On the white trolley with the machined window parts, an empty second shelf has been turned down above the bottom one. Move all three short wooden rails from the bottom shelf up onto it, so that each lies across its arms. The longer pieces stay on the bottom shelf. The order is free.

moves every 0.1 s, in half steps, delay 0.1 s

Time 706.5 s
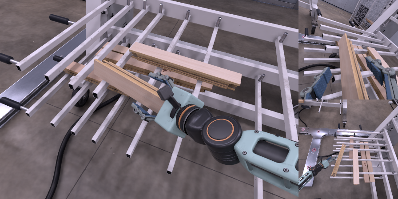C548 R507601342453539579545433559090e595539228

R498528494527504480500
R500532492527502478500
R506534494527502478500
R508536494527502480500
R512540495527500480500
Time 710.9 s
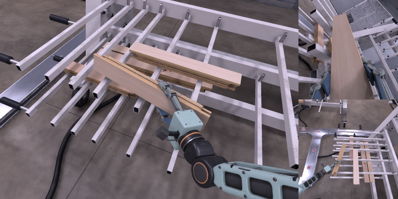C548 R521615352465513593511402517065e589545240

R500496500504500504500
hold
hold
hold
R500496498
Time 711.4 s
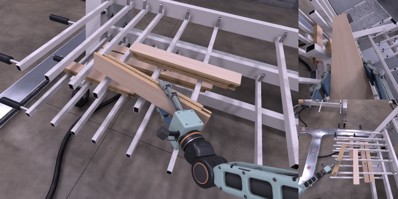C548 R521615352465512593512402517065e589545240

hold
R500496496
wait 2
R500496500
hold
R500494504498500506500
R497488512489502511500
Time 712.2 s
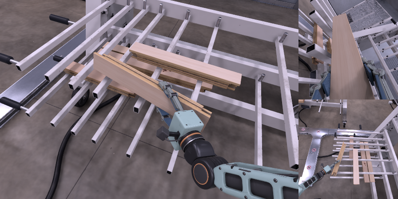C548 R521614351465512593512402517065e589545240

R499482520481502517500
R499478524477502519500
R501478524475502521500
R501480524473502522500
R503480522473500522500
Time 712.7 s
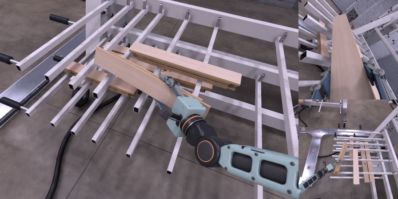C548 R521611357464526590524410536065e592543238

R505482520473498522500
R505486518473498522500
R507488520473496520500
R509488521473494520500
R511486521473494522500
